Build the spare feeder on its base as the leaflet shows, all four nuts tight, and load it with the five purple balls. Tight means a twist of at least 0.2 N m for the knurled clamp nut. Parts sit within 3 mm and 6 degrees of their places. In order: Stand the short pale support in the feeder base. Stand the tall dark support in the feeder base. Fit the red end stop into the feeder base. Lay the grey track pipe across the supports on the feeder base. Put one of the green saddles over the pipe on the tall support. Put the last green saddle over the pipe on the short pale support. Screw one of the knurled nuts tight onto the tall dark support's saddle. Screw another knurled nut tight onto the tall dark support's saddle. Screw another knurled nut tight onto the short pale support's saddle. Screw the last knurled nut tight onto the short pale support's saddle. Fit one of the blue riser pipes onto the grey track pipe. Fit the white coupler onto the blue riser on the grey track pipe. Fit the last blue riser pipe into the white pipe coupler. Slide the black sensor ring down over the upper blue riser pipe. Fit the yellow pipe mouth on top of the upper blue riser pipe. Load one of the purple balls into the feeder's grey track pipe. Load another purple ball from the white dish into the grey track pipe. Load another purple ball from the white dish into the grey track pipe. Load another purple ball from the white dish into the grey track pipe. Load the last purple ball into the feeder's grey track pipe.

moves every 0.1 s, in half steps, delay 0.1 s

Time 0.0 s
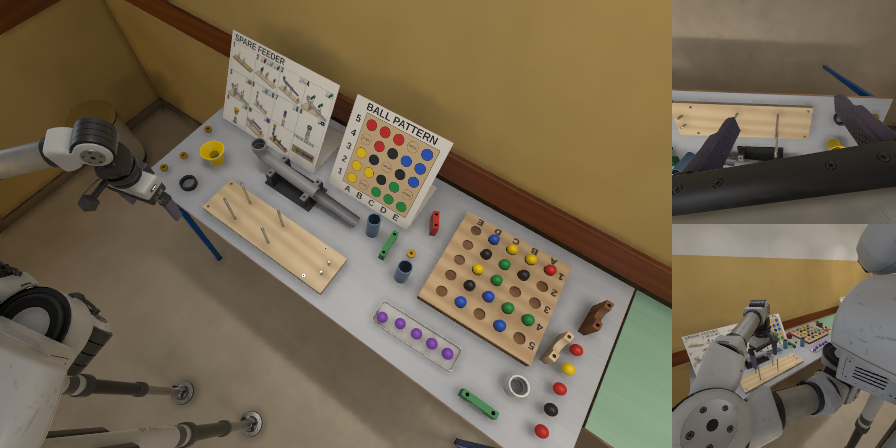C563 R395680354501600500407501536110e309637330

hold
R500494500
R500480500e500482500
R500464500e500464500
R500452500e500452500
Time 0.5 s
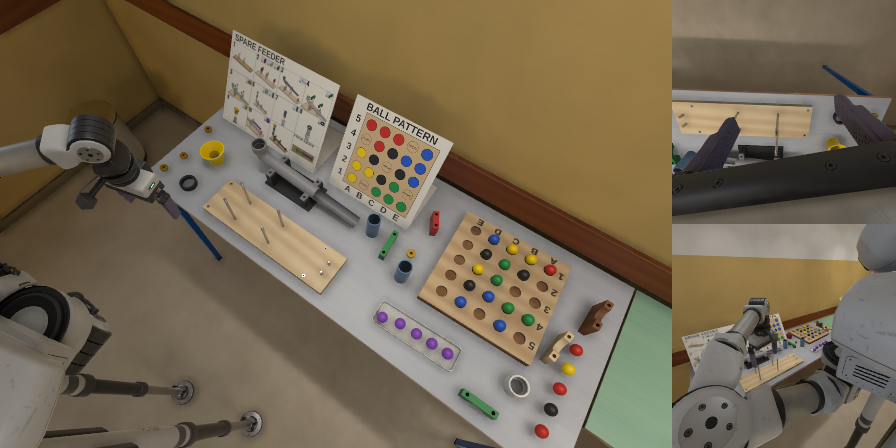C563 R395675355501600500407501536110e309633330

R500450500e500452500
R500452500e500454500
R500462500e500458500
R500480500e499472502
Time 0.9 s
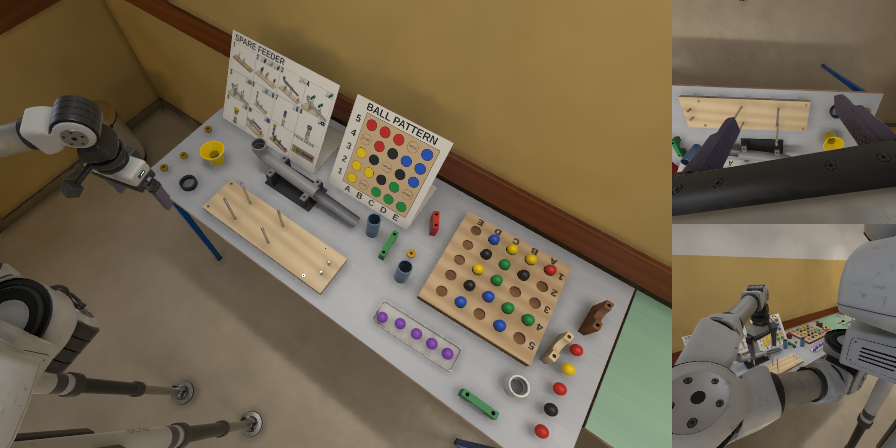C563 R395666354501600500407501536110e309623330

hold
hold
hold
hold
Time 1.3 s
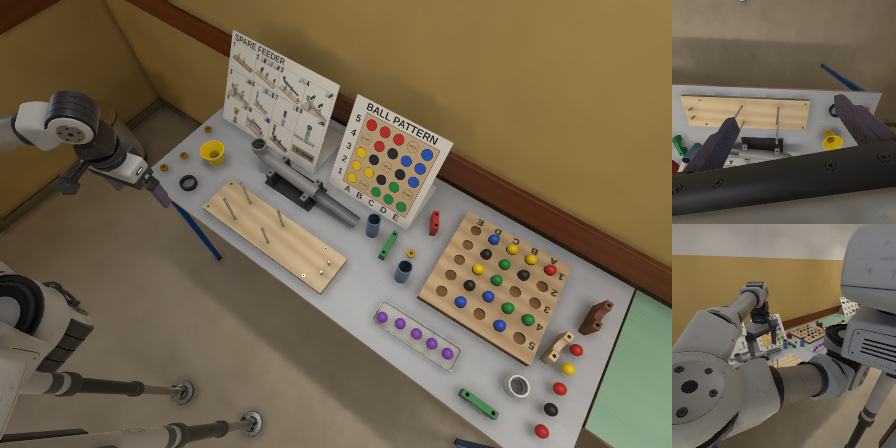C563 R395665355501600500407501536110e309622330

hold
B500499500
B501496500
B502493500
B503489500
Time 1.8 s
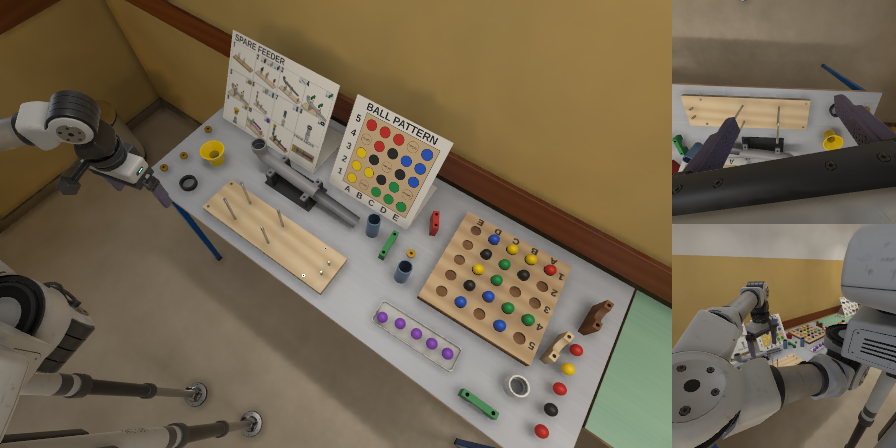C563 R397665354501600500407501536110e310622330

B503486500
B504482500
B505479500
B506476500
